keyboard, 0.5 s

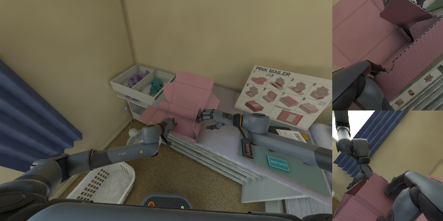R 204 487 344, -49 84 23, -76 -54 36, 47, tips 17 15 123, 26 78 124, 6 79 125, -15 79 121. L 21 599 368, 11 98 19, -52 22 -83, 96, tips 17 13 122, 29 -107 123, 6 -109 124, -18 -107 121. Base. Head 3 48. Camera 1362, 0 74 67, 100 0 0

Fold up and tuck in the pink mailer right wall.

R> a8 f3 w6 k1 l1 z2 index 0 0 1 L> x7 middle 0 -1 1
